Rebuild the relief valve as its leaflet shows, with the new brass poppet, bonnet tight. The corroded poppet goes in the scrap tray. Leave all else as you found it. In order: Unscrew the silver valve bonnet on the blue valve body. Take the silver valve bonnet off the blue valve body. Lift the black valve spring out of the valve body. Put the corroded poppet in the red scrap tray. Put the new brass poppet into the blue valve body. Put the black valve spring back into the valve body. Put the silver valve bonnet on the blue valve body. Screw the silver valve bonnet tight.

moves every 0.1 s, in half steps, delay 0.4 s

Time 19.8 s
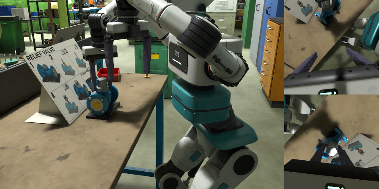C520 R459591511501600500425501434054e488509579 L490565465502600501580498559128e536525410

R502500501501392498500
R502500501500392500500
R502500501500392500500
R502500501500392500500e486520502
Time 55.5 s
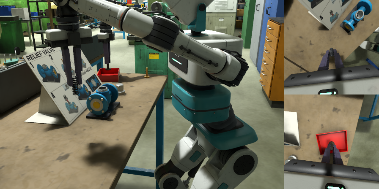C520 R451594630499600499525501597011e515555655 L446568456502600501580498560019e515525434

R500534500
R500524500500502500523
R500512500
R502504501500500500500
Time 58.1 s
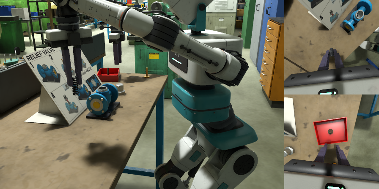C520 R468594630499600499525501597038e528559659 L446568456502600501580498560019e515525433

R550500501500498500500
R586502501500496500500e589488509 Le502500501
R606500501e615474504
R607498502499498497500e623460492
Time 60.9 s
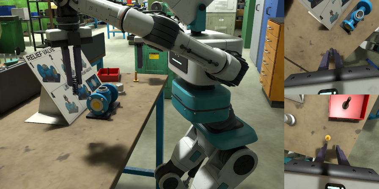C520 R498596618500600499504501600038e559544658 L446568456502600501580498560019e515525434

R486512491499494502500
hold
hold
R503522499
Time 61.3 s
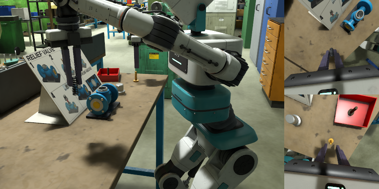C520 R492596613500600499494501600038e547547660 L446568456502600501580498560019e515525434

R503544499
R500546500
R500536500500498500500
R502520501
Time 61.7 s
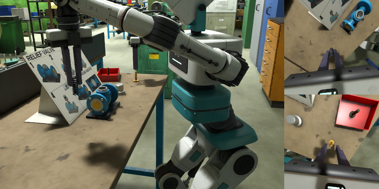C520 R492600613499600499493501600038e547546660 L446568456502600501580498560019e515525434

hold
hold
R498498499500500500462
hold
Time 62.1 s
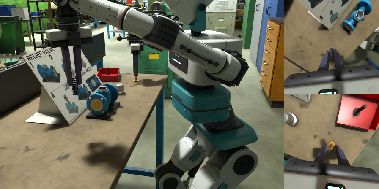C520 R492607613500600499493501600038e550545659 L446568456502600501580498560019e515525434

R501500498
hold
hold
hold
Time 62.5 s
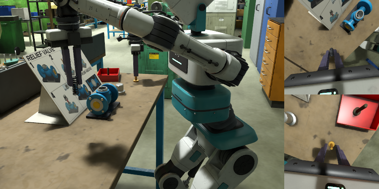C520 R492606613499600499493501600038e549545659 L446568456502600501580498560019e515525434

hold
hold
R498474499500498500500
R497446496500492500500
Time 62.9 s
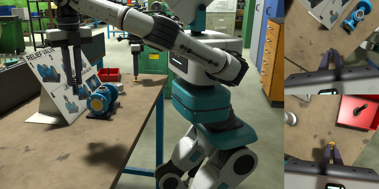C520 R492606613500600499493501600011e549545659 L446568456502600501580498560019e515525434

R494432489500468500500
R492434479500444500500
R491450481500444500500
R493468486501458498500
R497484492501478498500
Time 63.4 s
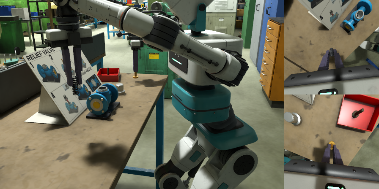C520 R492597611499600499481501598011e545548660 L446568456502600501580498560019e515525434

hold
hold
R499514479
R498528457
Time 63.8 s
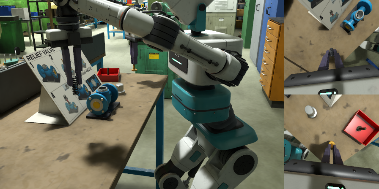C520 R490589608500600499452501588011e533553660 L446568456502600501580498560019e515525434

R494532438500498500500
R490526427
R491512438e421526471 Le500500500
R494496457e454498481
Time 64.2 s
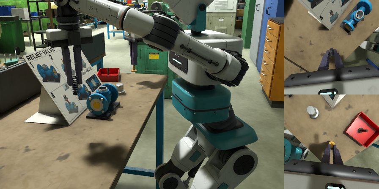C520 R490593602500600499452501588011e528555659 L446568456502600501580498560019e515525434

R495490464e462488482 Le502496496
R494492466e463492480 Le503498499
R494492466e462494478
R492484456498498499500e451486468 Le499506502
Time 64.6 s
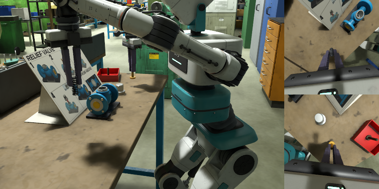C520 R488594590500600499451501587011e511561653 L446568456502600501580498560019e515525434

R485470433e432470448
R477458416499498502500e419460429
R475456408499498502500e428444422
R475458407498498499500e445436425
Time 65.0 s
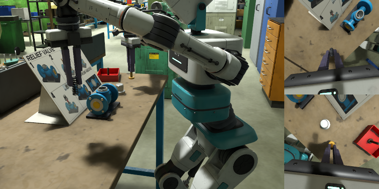C520 R486592581501600499450502587011e501558647 L446568456502600501580498560019e515525433

R473460408498498499500e461428428
R468466408497496501500e475424431
R466472407e485424429
R464476408e491428425
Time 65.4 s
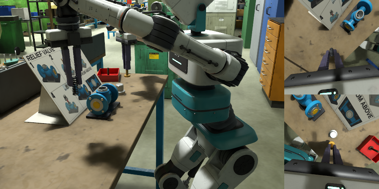C520 R481582561501600499449501586011e485547630 L446568456502600501580498560019e515525434

R462482407497498501500e487448419
R460488406e481472414
R459492408498496504500e482486412
R461496413e485494415
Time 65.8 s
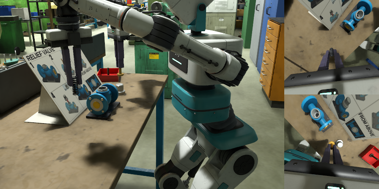C520 R474577543501600499448501585011e481530613 L446568456502600501580498560019e515525434

R462502416497498501500e488498417
R467508429
R476518451
R488518474
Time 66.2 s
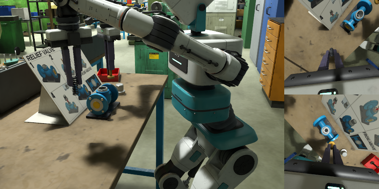C520 R466575523500600500447500585011e477525594 L446568456502600501580498560019e515525434

R496510489
hold
hold
hold
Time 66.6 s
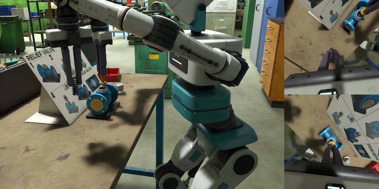C520 R461578512500600499446501584011e476526583 L446568456502600501580498560019e515525434

R497510501
R497518501
R500522500
R501518498
R500510500
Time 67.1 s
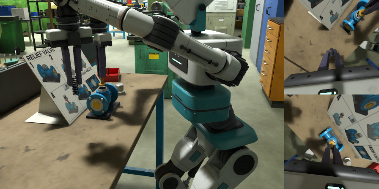C520 R460579511500600498446502584011e475527583 L446568456502600501580498560019e515525434

R500504500
hold
hold
R500516500
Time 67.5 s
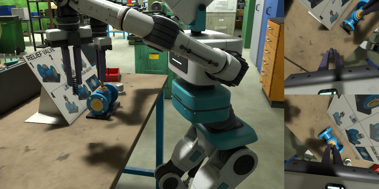C520 R460582511500600498446502584011e475529583 L446568456502600501580498560019e515525434

R501530498
R499532497
R501524498500498500523
R501512498
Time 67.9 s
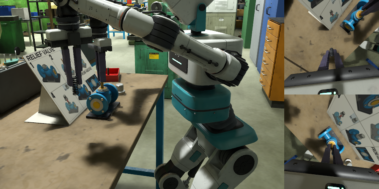C520 R460584511500600498446502584011e474530583 L446568456502600501580498560019e515525434

R500502500500500500500
hold
hold
hold
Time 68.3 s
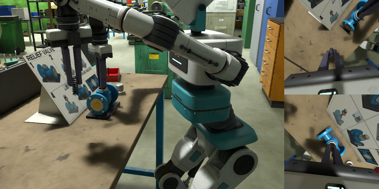C520 R461589511500600499446501584011e473532583 L446568456502600501580498560019e515525434

R500500500
hold
hold
R498474499 L505500522
R500452504500500500534 L509502546
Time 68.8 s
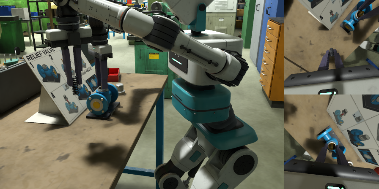C520 R460589511500600499446501584034e473532583 L446568456502600501580498560019e515525434

R509454533 L517502568
R517474568e510486564 L523500584
R521496592e512498592 L525500592
R523518601e513514603 L525502593e494488531
R521532601e516524603 L521504592e492488536
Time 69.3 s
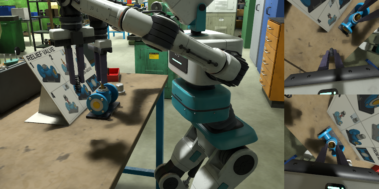C520 R462581516500600499446501584034e475529585 L449569467502600500580499560019e515525435

R523540597 L519502591e489490541
R523546593 L519502591
R522550590 L520502589
R520550585 L518506584
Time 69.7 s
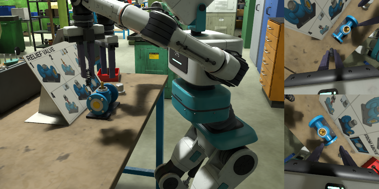C520 R466584535500600498446502584068e478531607 L453569485502600500580499560019e513522442

R519546577 L514510573
R516538556 L509516551
R509526533 L506518529e498500514
R504514515 L503512512
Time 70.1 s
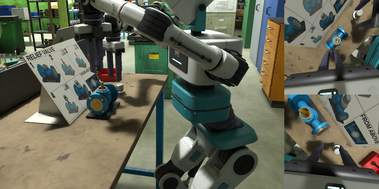C520 R470595554500600498446502584068e485540627 L458570504502600500580499560019e510521452

L501504503
hold
hold
hold
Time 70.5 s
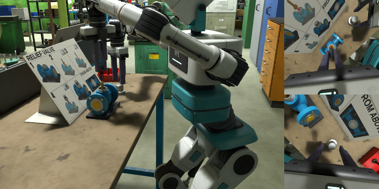C520 R473601563500600498446501584068e490545635 L459573512502600501580498560019e509522456

hold
L499500497
hold
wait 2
R499518502 L501510498
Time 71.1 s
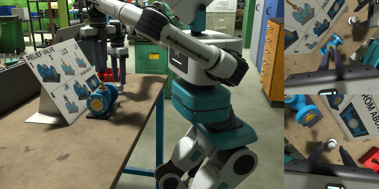C520 R473601563500600499446501584068e489545635 L459573512502600501580498560019e509522456

R501538503 L501518498
R501550503e503514508 L501520498
R501550503e502514505 L503518499
R499540502e502510505
